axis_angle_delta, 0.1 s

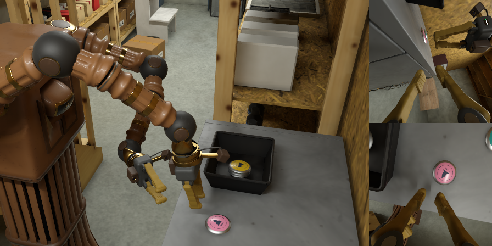R 593 -185 950, 20 -1 -98, -1 -100 0, 22. L 486 -146 908, 67 -74 0, 0 0 100, 24. Camera 730 -920 1665, -19 81 -55, 97 23 1

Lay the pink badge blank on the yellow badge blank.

right position: 3.7 -1.4 -0.3
left position: 0.0 0.0 0.0
